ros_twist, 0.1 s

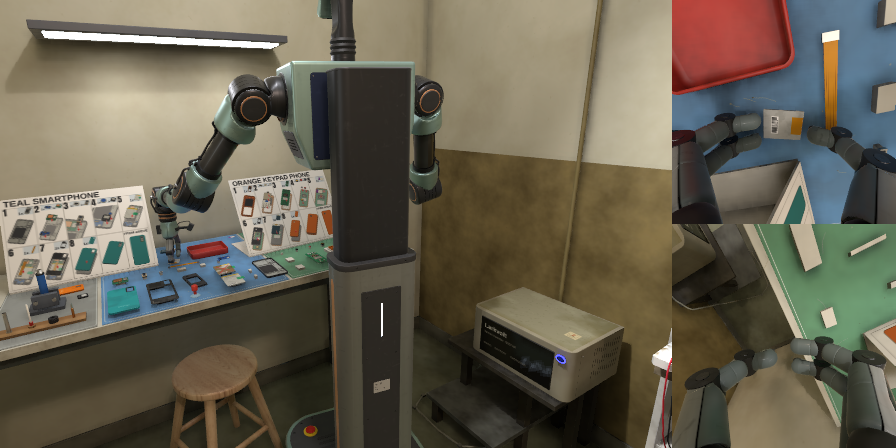R 490 -322 116, 0 0 -100, 20 98 0, 13, tips 0 -15 130, 12 14 130, -12 15 131. L 512 497 9, 0 0 -100, -99 10 0, 45, tips 0 32 129, 12 -30 131, -12 -30 131. Base. Camera -967 384 511, 91 -31 -27, -33 -94 -3

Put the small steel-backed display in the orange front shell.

right_twist: {linear: {x: 0.000, y: 0.000, z: 0.000}, angular: {x: 0.00, y: 0.00, z: 0.00}}
right_gripper: {position: 0.013}
right_thumb: {thumb_x: 0.000, thumb_y: 0.000, thumb_z: 0.000}
right_index: {index_x: 0.000, index_y: 0.000, index_z: 0.000}
right_middle: {middle_x: 0.000, middle_y: 0.000, middle_z: 0.000}
left_twist: {linear: {x: -0.004, y: -0.004, z: -0.019}, angular: {x: -0.02, y: -0.03, z: -0.04}}
left_gripper: {position: 0.045}
left_thumb: {thumb_x: 0.000, thumb_y: 0.000, thumb_z: 0.000}
left_index: {index_x: 0.000, index_y: 0.000, index_z: 0.000}
left_middle: {middle_x: 0.000, middle_y: 0.000, middle_z: 0.000}
cmd_vel: {linear: {x: 0.000, y: 0.000}, angular: {z: 0.00}}
